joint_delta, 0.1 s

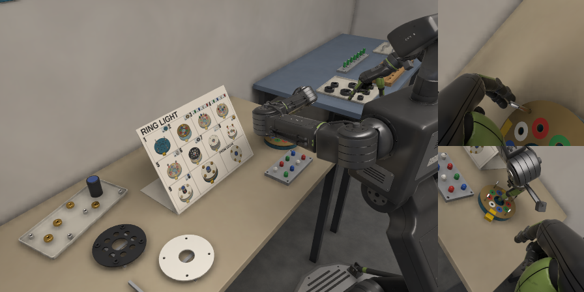R joints 91 85 -68 137 102 -68 10, 328 -231 1039, 0 2 -100, 71 71 1, 72, tips 15 -12 123, 15 105 124, 7 44 75, -10 40 66, -21 39 60. L joints 79 8 -91 82 37 -100 93, 557 33 876, 4 20 -98, -91 -39 -12, 69, tips 14 -4 124, 24 -89 125, 7 -89 126, -10 -41 66, -21 -39 60. Torso joints 387. Base. Camera -367 868 1614, 71 -44 -55, -54 -84 -2

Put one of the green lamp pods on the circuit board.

R500500500500500500500501t501500500i500500501m500500500r500500500l500500500 L513504512509509486491499t500500500i500500500m500500500r500500500l500500500 B500500500
